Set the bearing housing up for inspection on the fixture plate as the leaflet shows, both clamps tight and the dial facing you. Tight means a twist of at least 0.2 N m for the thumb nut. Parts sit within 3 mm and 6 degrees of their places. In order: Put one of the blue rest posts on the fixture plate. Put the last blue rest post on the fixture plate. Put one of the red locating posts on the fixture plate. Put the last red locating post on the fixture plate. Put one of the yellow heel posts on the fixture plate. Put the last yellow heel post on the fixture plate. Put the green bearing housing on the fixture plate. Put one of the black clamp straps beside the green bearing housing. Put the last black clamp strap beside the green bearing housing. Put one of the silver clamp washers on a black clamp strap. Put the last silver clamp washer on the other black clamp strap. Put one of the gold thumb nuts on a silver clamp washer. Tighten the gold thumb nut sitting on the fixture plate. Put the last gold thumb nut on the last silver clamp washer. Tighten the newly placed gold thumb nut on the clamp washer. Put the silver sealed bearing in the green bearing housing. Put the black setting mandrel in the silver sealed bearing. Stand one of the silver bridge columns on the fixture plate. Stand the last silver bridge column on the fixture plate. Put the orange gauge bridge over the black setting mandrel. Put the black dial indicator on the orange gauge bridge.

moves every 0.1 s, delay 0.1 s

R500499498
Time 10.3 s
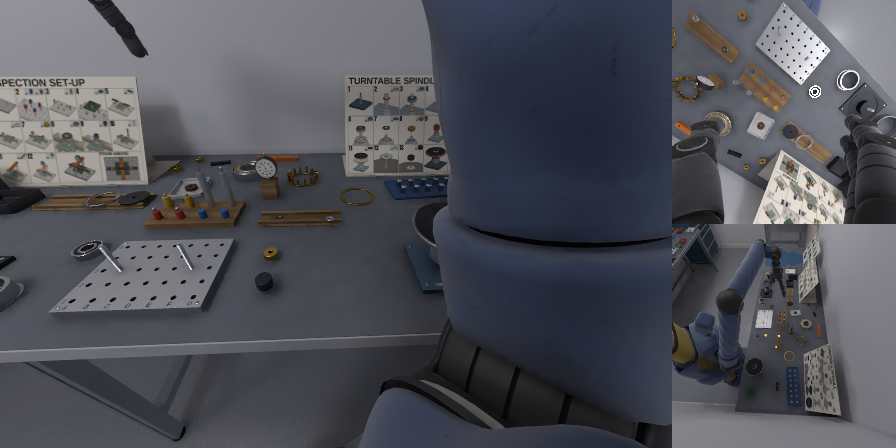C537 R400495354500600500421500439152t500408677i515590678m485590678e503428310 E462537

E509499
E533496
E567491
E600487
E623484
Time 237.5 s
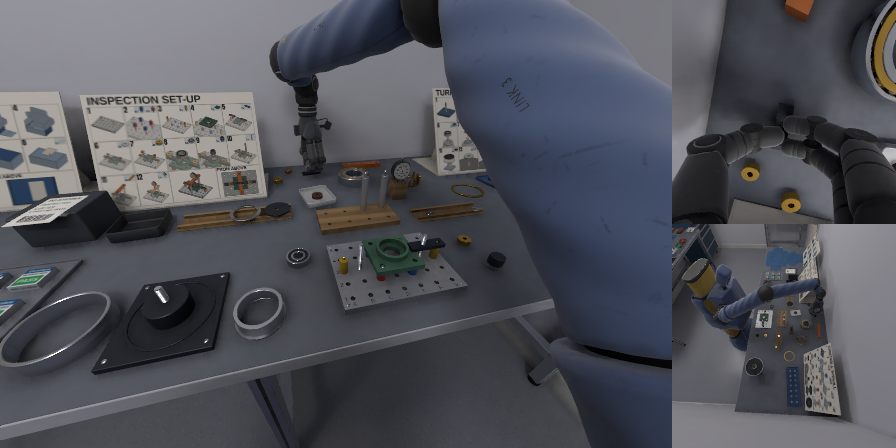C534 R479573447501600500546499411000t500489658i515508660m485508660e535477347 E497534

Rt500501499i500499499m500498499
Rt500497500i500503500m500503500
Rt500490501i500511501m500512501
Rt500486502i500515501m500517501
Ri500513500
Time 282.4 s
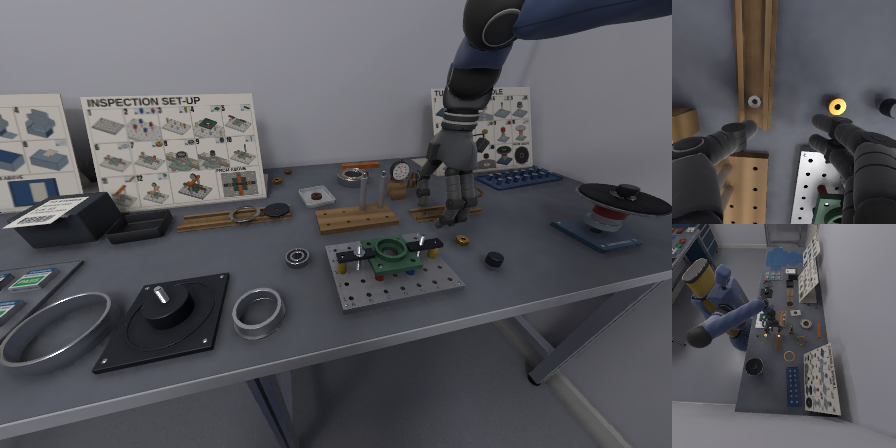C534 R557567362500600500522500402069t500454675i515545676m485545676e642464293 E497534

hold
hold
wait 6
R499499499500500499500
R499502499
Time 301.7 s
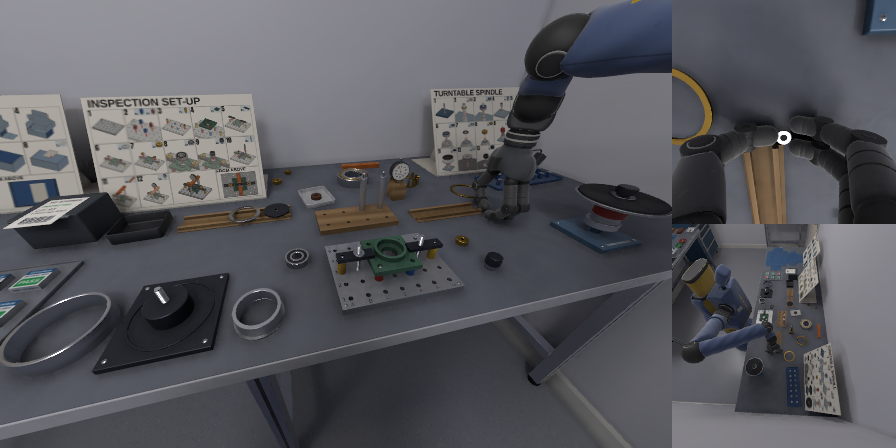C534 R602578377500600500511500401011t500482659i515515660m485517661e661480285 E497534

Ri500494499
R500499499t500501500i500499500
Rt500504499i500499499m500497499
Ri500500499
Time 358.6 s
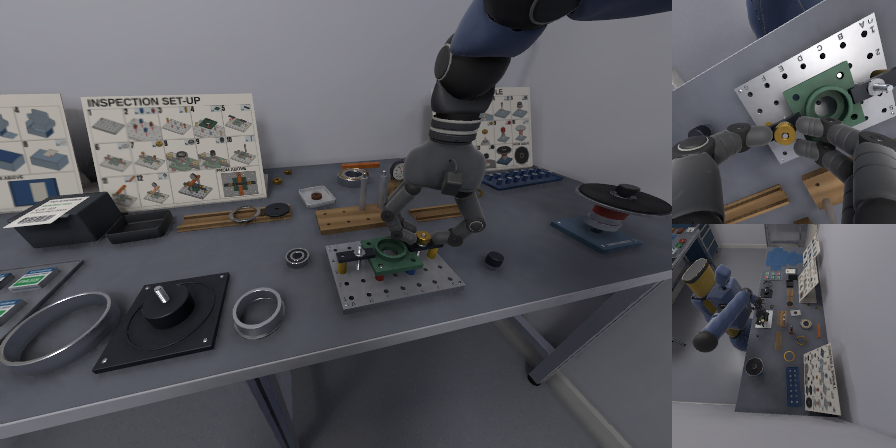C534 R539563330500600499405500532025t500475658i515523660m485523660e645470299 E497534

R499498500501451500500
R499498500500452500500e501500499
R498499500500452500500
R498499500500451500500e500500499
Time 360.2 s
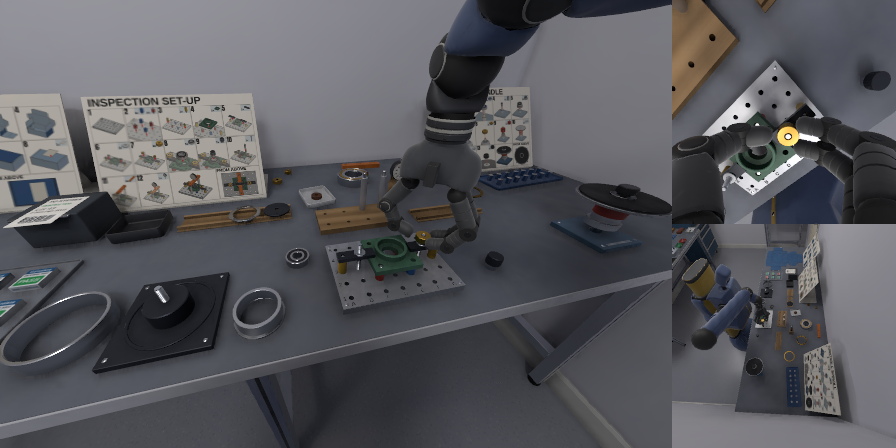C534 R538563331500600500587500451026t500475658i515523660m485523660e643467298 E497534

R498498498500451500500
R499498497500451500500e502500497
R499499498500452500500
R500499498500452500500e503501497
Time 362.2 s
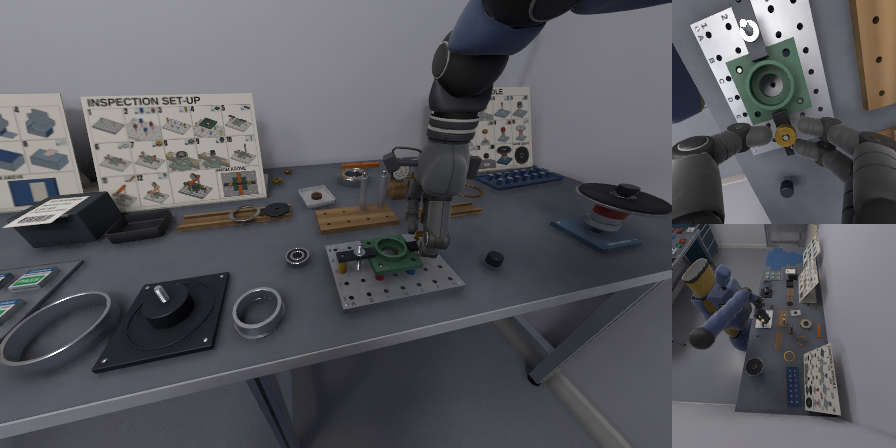C534 R538563329500600500518500598026t500475658i515523660m485523660e643466296 E497534

Rt500505500i500496500m500495500
Rt500499500i500496500m500495500
Rt500498500i500496500m500499500
Rt500500499i500499500
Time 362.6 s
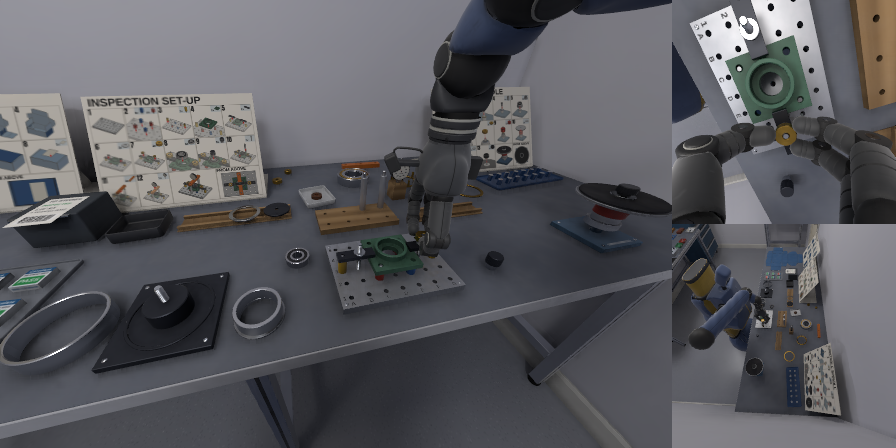C534 R539563329500600500518500598018t500478659i515519660m485518660e643466295 E497534

Rt500504498i500499499m500498498
Rt500507497i500497498m500496498
R499499499t500505498i500498498
Ri500497499m500496499
Rt500504499
Ri500496499
Rt500505498m500495498
R499499499500503500500
R498499500500520500500t500506498i500496498
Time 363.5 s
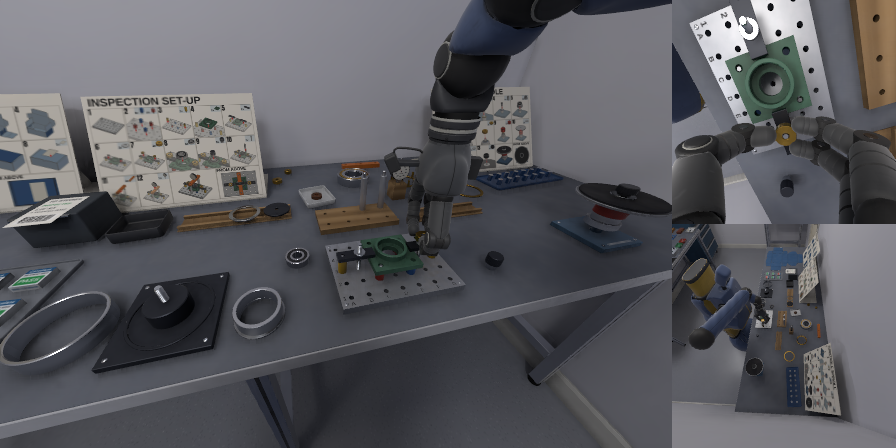C534 R539563329500600500518500598016t500479658i515518660m485517660e643466296 E497534

R498499500500537500500m500495498e502502501
R498499500500546500500i500495498
R498499500500549500500t500507497m500494498e501502501
R498499500500550500500m500494497
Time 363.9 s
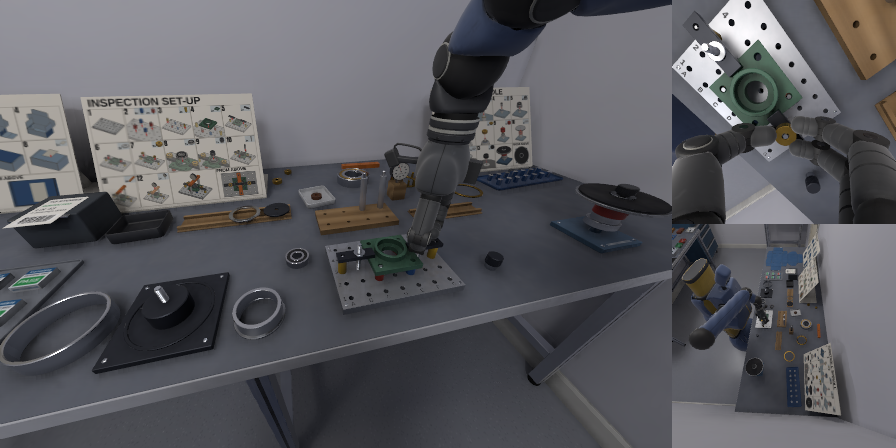C534 R538563329500600500559500581015t500480658i515517660m485517660e643467296 E497534

R498500500500551499500e501502502
R498500501500550499500i500495497
R498499501500550500500e502503501
R499499501500550500500
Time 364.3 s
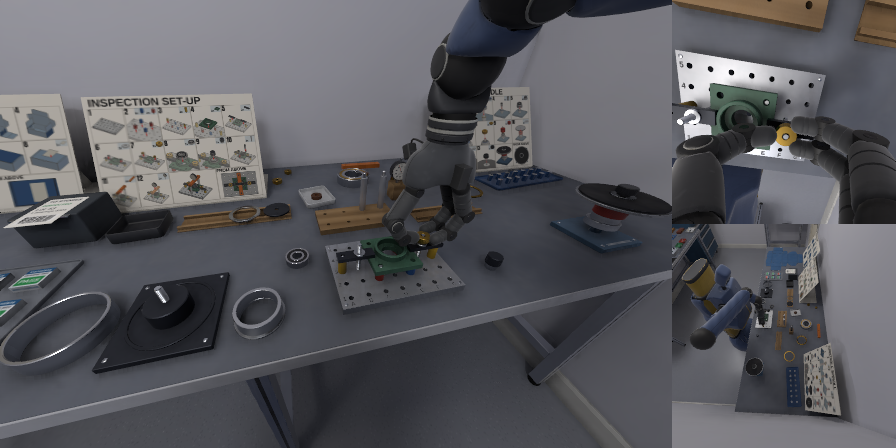C534 R538563330500600500596500530014t500480658i515517660m485517660e643467297 E497534

R499499500500550500500e502503501
R499499500500550500500
R499499500500550500500e502503501
R499499501500550499500
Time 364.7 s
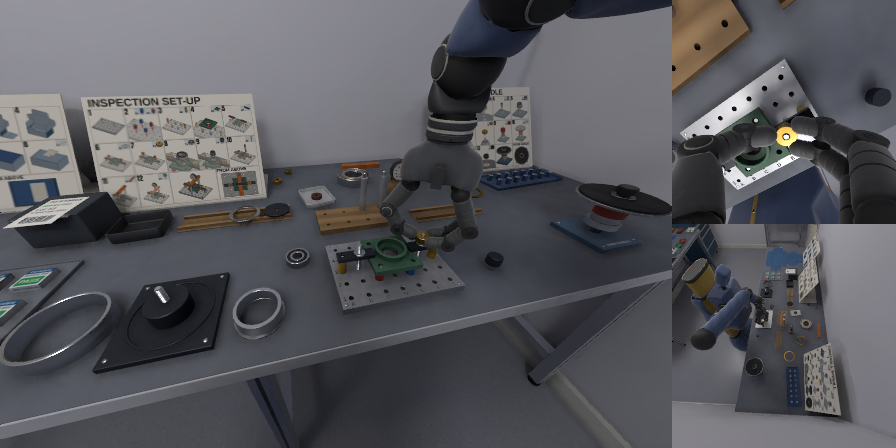C534 R538563330500600500587500450014t500480658i515517660m485517660e644468298 E497534

R499499500500550499500e502503501
R500499500500550500500
R500499500500550500500e504504500
R500499500500550500500
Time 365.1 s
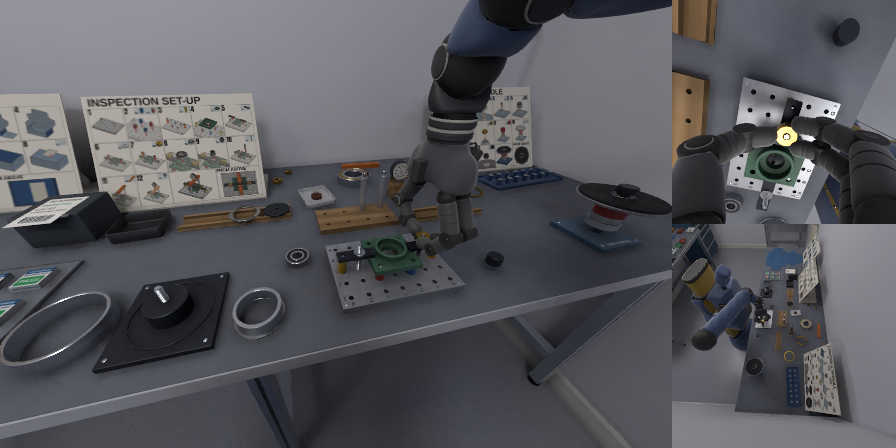C534 R539563331500600500531500405014t500481658i515518660m485518660e644469298 E497534

R500499500500550499500e503502500
R500499500500550499500
R500499500500550500500e503503500
R500499499500549500500
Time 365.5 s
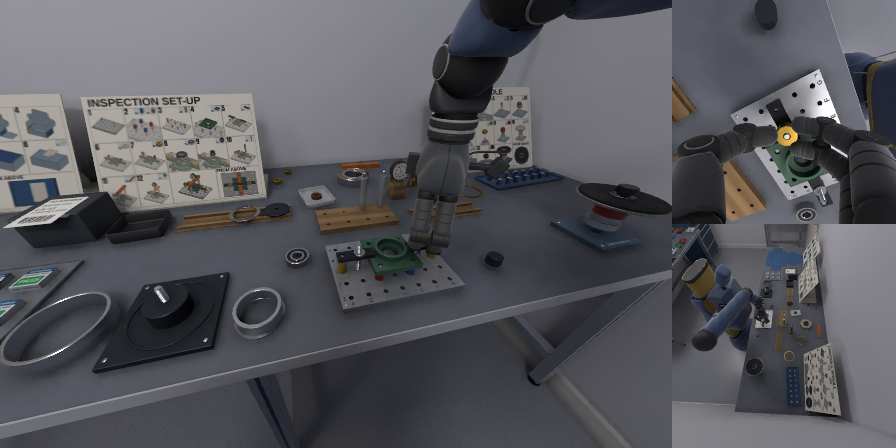C534 R539563331500600500459500409014t500481658i515518660m485518660e644469299 E497534

R500499499500549500500e503503500
R499499499500548500500
R499499499500548500500e503504500
R499499499499547500500
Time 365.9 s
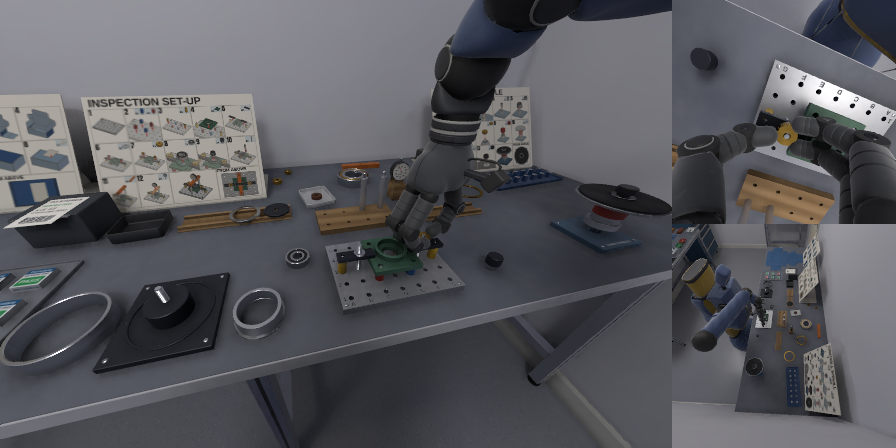C534 R540563330500600500409500458014t500481658i515518660m485518660e645470299 E497534

R499499499499548500500e502503500
R499500499500547500500
R499499499500548500500e502502500
R498499499500548500500
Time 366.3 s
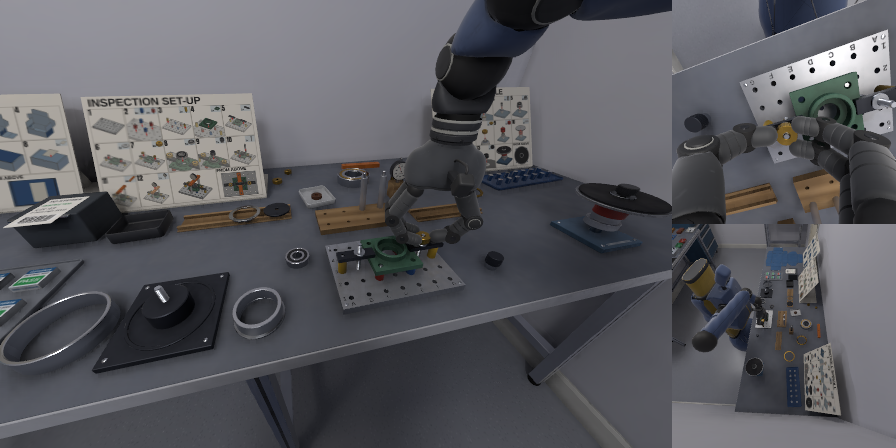C534 R540563330500600500403500526014t500481658i515518659m485517660e645470299 E497534

R498499499500548500500e501502501
R498499500500547500500
R498499500500545500500e502503501
R499499500499530500500
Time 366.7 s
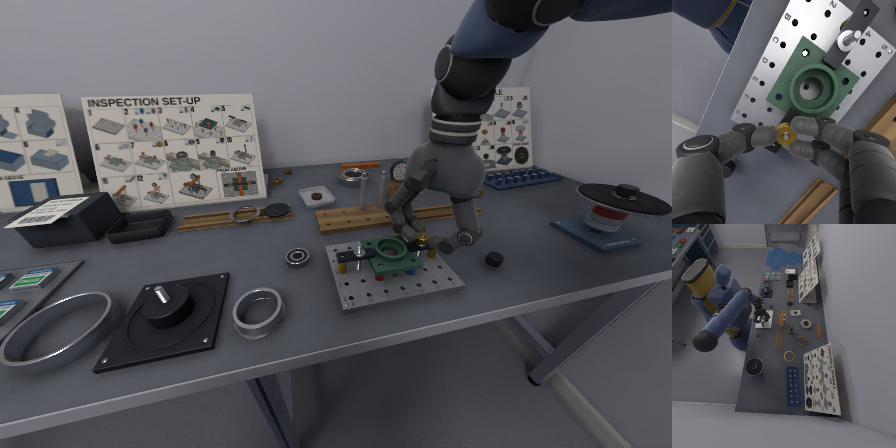C534 R539563329500600500436500577014t500480658i515517659m485517660e645470300 E497534

R499499500500512500500
R499499500500502500500
hold
hold
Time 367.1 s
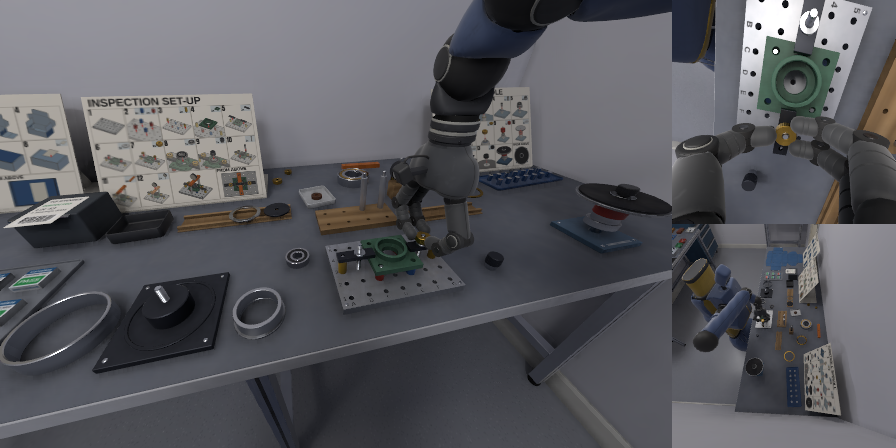C534 R539563329500600500467500594014t500480658i515517659m485516659e644470300 E497534

hold
hold
hold
hold
R499499499500500500500
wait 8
Rt500504499i500497499m500497499
Rt500501500i500499500m500499500
Rt500499500i500501500m500501500
Rt500497500i500503500m500503500
Rt500496500i500504500m500504500
Ri500504500
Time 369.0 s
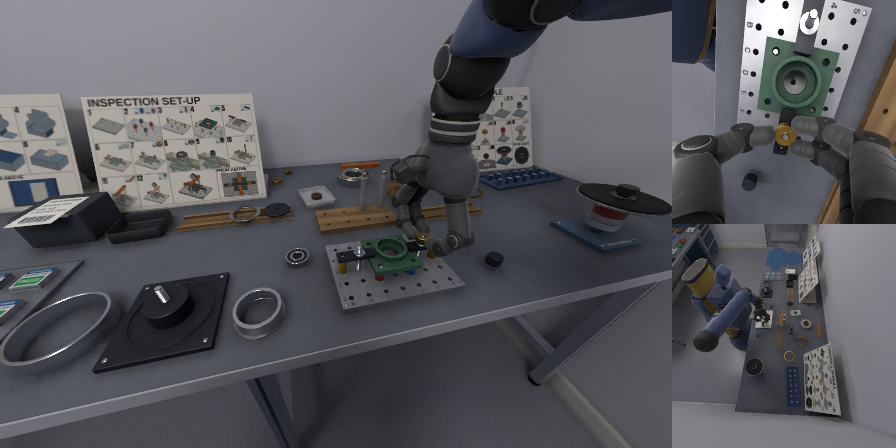C534 R539563329500600500467500594018t500478659i515518660m485518660e644470300 E497534

hold
Ri500502500m500502500
Rm500502500
Ri500501500
R499499499500492500500e502496492
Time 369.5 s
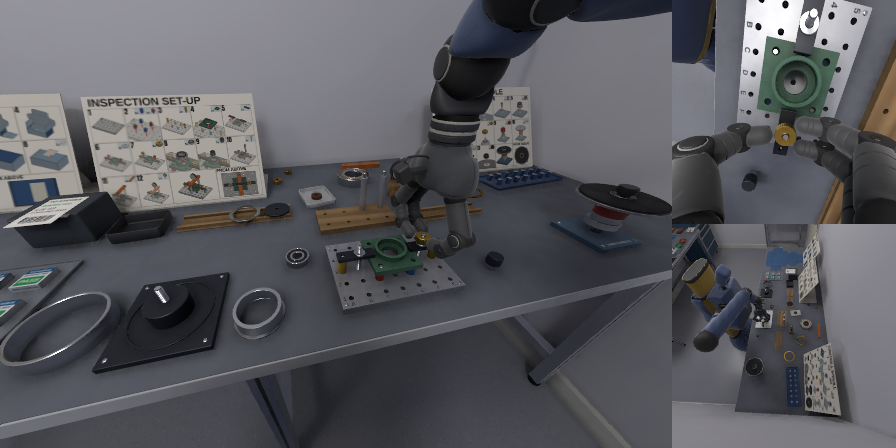C534 R539563329500600500467500594025t500475659i515522660m485522660e644470300 E497534

R500498500500475500500e501489485
R500497500500462500500
R500498500500456500500e503499495
R500500500500453500500
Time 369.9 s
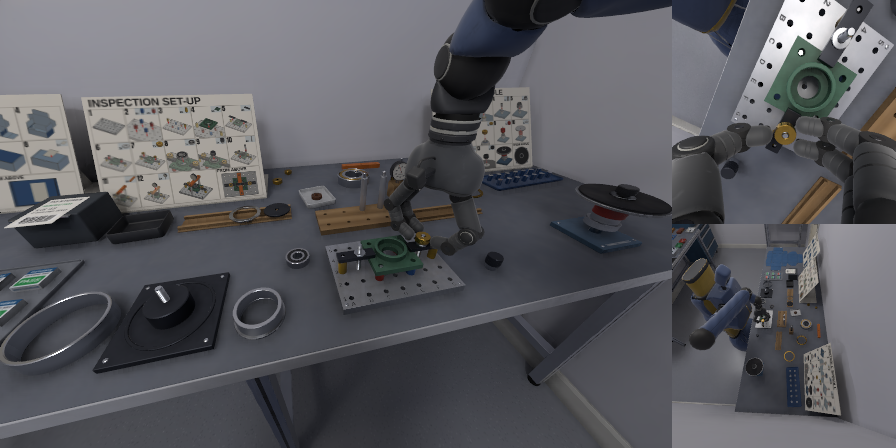C534 R539563330500600500433500574026t500475659i515523660m485523660e644467296 E497534

R500499500500451500500e503501497
R499499501500451500500
R499499501500452500500e502500498
R499499500500452500500
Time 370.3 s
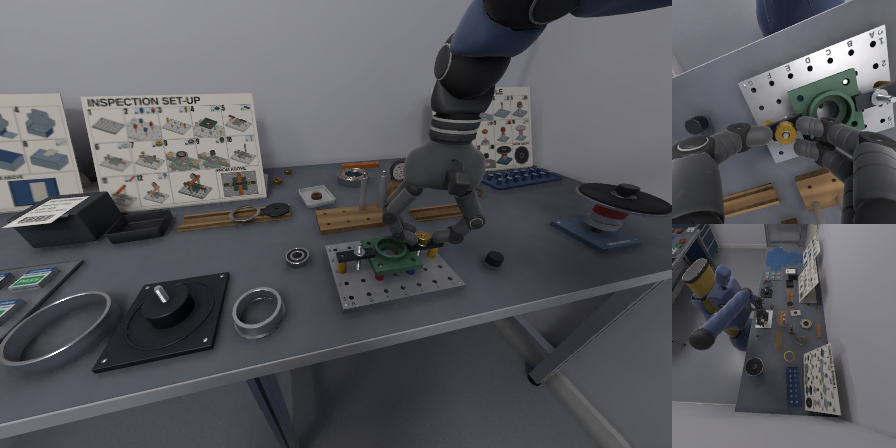C534 R539563330500600499401500512026t500475659i515523660m485523660e644467296 E497534

R500498500500451500500e502500497
R499498500500451500500
R499498500501452500500e502500498
R498499500501452500500
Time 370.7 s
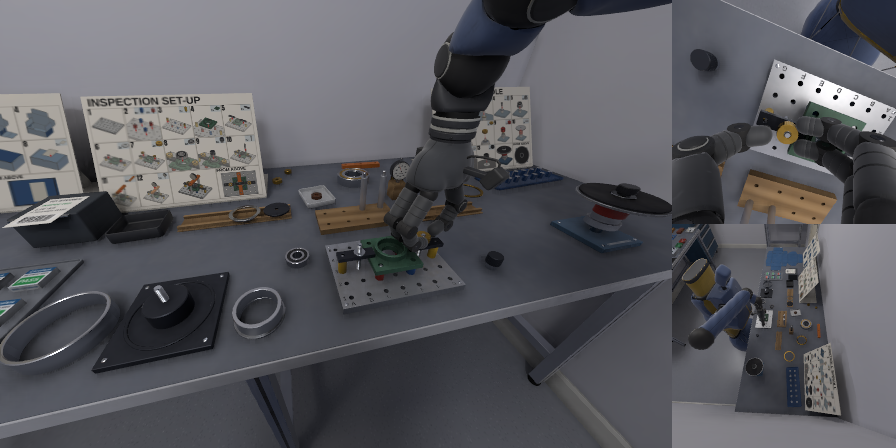C534 R540563331500600499412500452026t500475659i515523660m485523660e644466295 E497534

R498499500500451500500e501499499
R498500500500451500500
R498499499500451500500e501500498
R498499498500451500500
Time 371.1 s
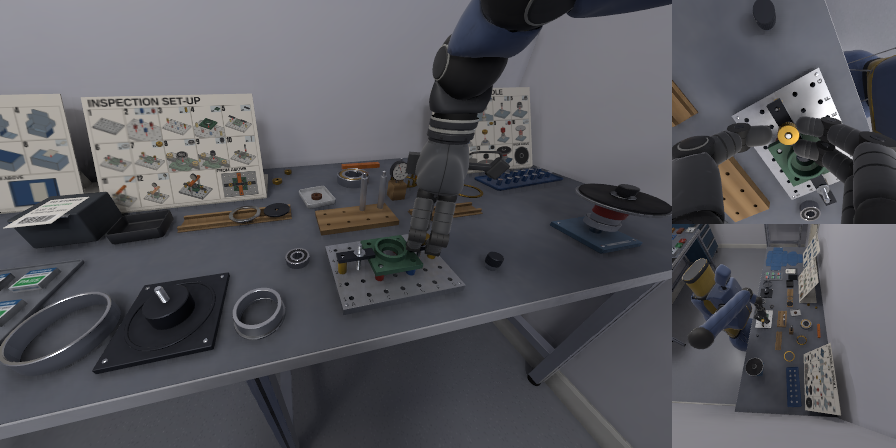C534 R539563331500600500474500403026t500475659i515523660m485523660e643466295 E497534

R498499498500452500500e501499498
R498499499500452500500
R498499499501452500500e501500498
R498499498501451500500
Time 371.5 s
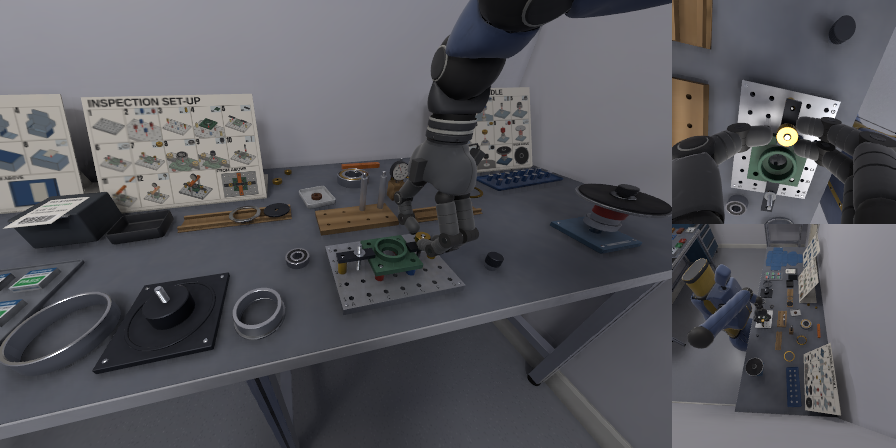C534 R539563331500600499535499406026t500475659i515523660m485523660e642465295 E497534

R498499498500451500500e501500497
R498498498500452500500
R498498498500452500500e502500498
R499499498500451500500
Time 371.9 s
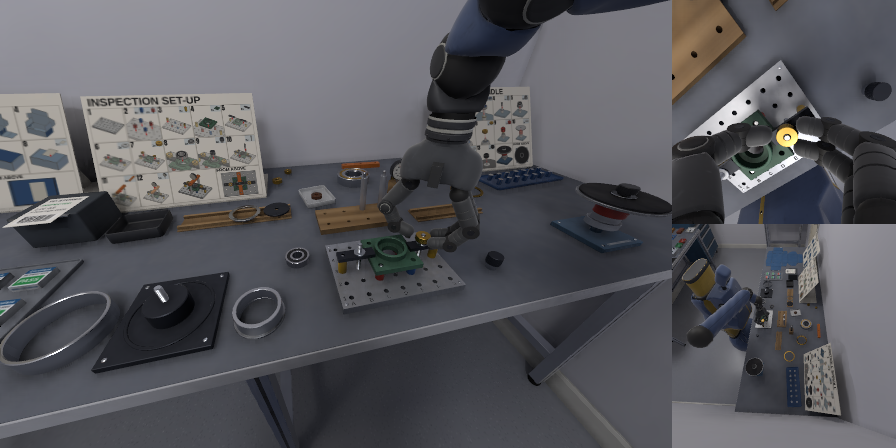C534 R538563330500600500592500460026t500475659i515523660m485523660e642464294 E497534

R499499498500451500500e502500498
R499499498500452500500
R499499498500452500500e503500497
R500499499500452500500
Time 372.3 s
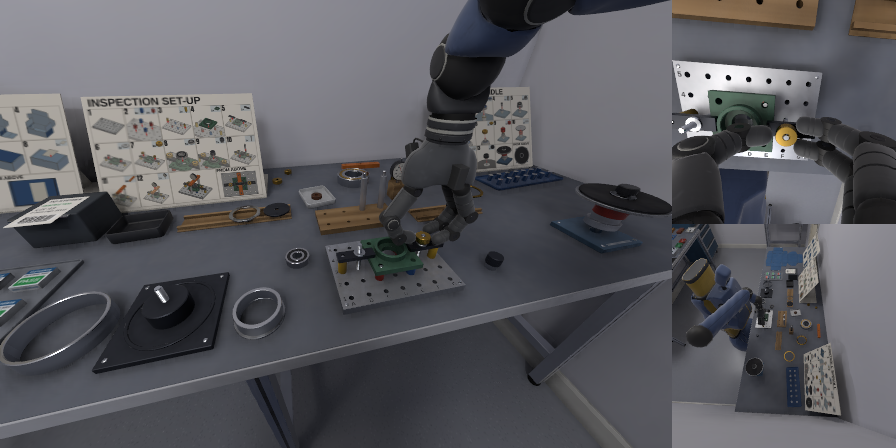C534 R538563330500600500598500522026t500475659i515523660m485523660e642463293 E497534

R500498498500451500500e504501496
R500499498500451500500
R500499498500451500500e503501497
R500499499500453500500
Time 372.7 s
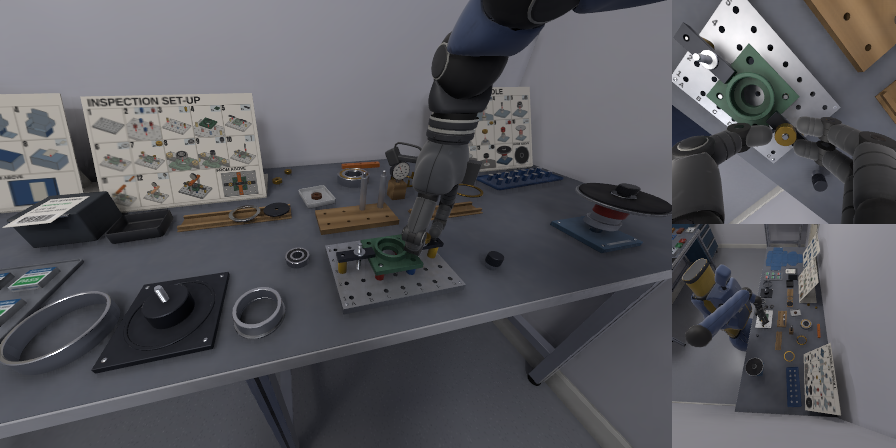C534 R538563330500600500552500585026t500475659i515523660m485523660e642463292 E497534

R500499499500469500500
hold
hold
hold
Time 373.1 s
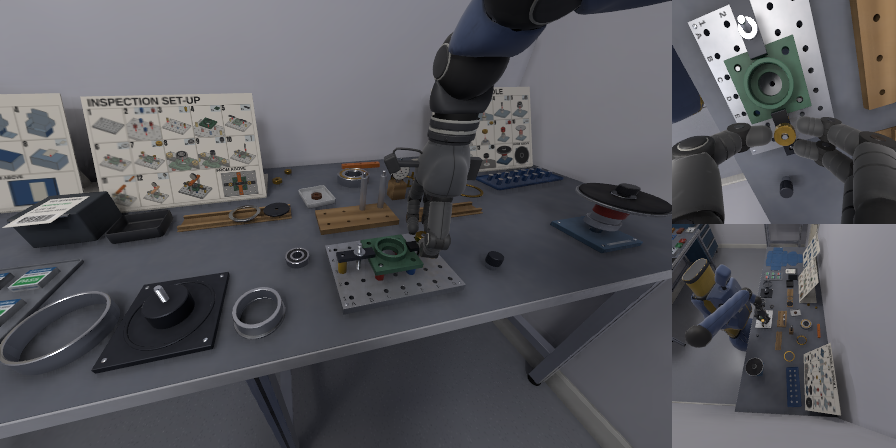C534 R539563329500600500518500598026t500475659i515523660m485523660e642463292 E497534

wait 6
Rt500505500i500496500m500496500
Rt500506500i500495500m500495500
Rm500495500
Rt500499500i500495500m500495500
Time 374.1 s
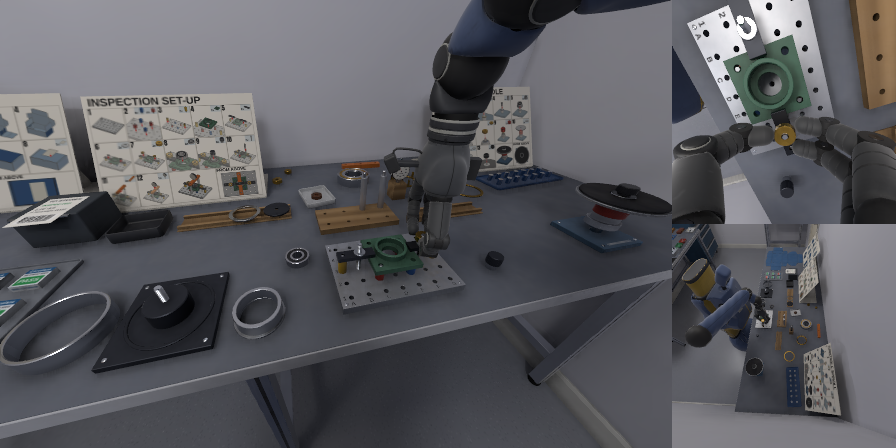C534 R539563329500600500518500598020t500478659i515520660m485520660e642463292 E497534

Ri500495500m500499500
Rt500500499i500501500
Rt500504498i500500499m500498499
Rt500506497i500498498m500496498
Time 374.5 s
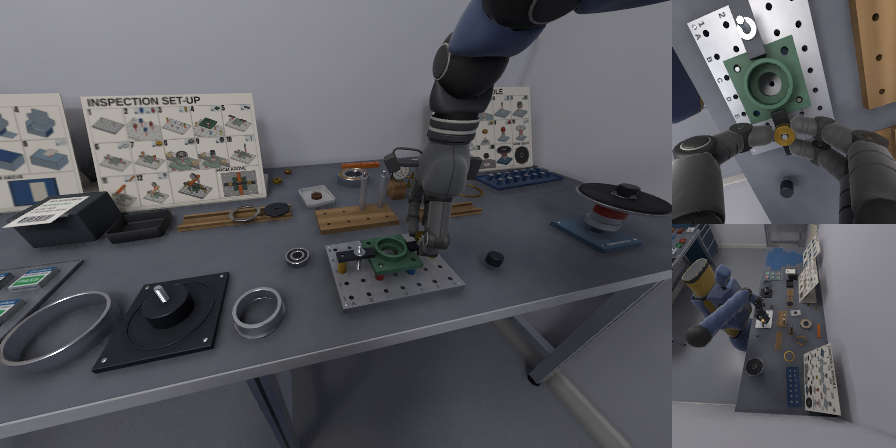C534 R539563330500600500518500598018t500477659i515518660m485518660e642463292 E497534

Rt500504498i500498499m500497498
Rt500504498i500497499m500497498
Rm500497498
Rt500505498i500496499m500496498
R499499499
R499499499500502500500t500506498m500495499e502500498
R499499500500516500500
R498499500500530500500e502501500
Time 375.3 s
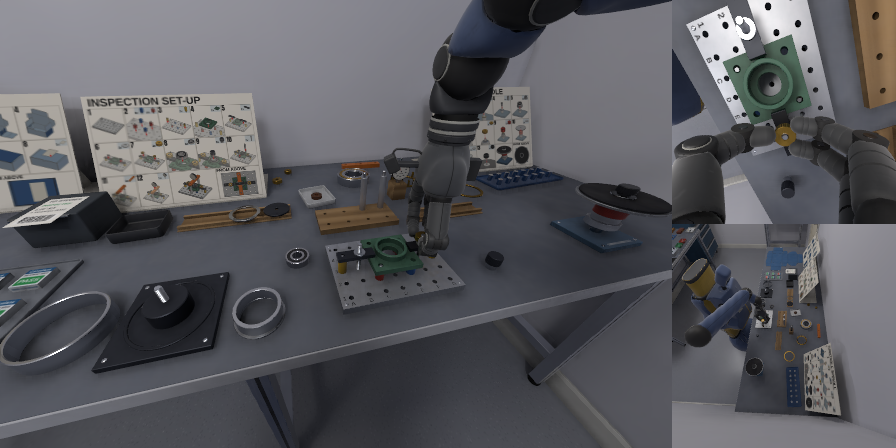C534 R539563329500600500522500598015t500479658i515517660m485517660e642463292 E497534

R498499500500538500500i500496498m500495498
R498499500500539500500t500507497
R498499500500540500500i500495498m500494497e502503501
R498499500500540500500
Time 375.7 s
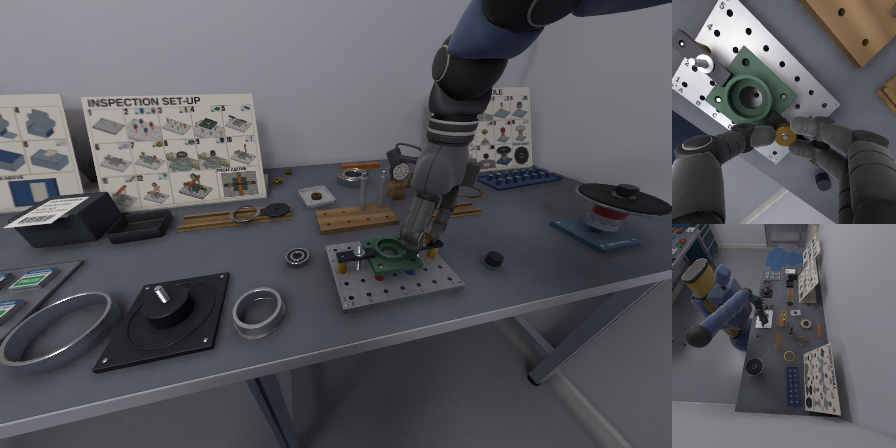C534 R538563330500600500569500572015t500479658i515516659m485517660e642463293 E497534

R498499500500540499500
R498499500500539499500e501502502
R498499500500539500500
R498498501500539500500e503502500
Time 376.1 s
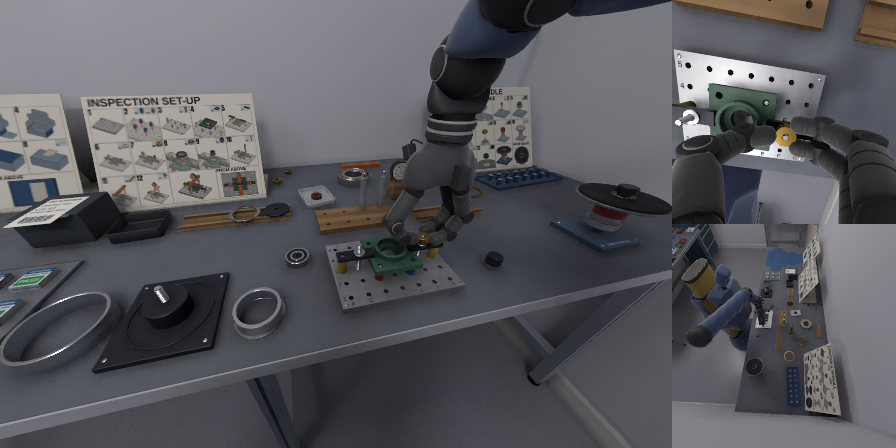C534 R538563330500600500595500530014t500480658i515516660m485517660e642463293 E497534

R499499501500539500500
R498499501501540499500
R499499501500540500500e502502501
R499498501500539500500
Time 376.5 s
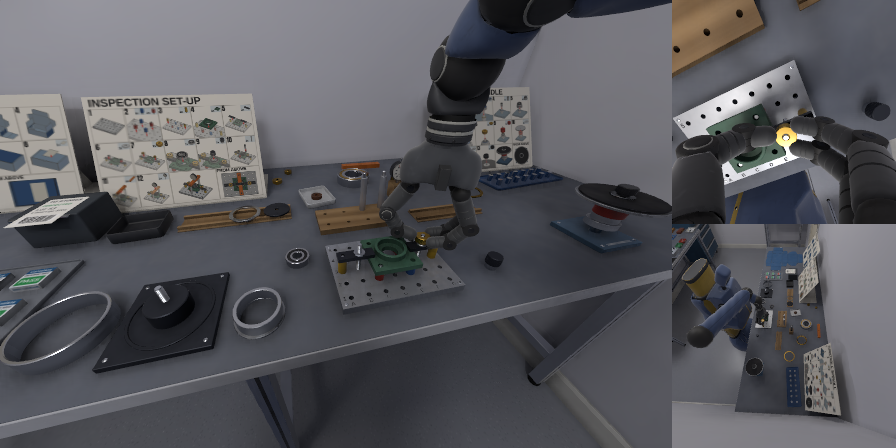C534 R538563330500600500596500473014t500480658i515516660m485517660e642464294 E497534

R499498501500539500500
R499499501500539500500e502504501
R499499500500540500500
R500499500500540500500e502503500
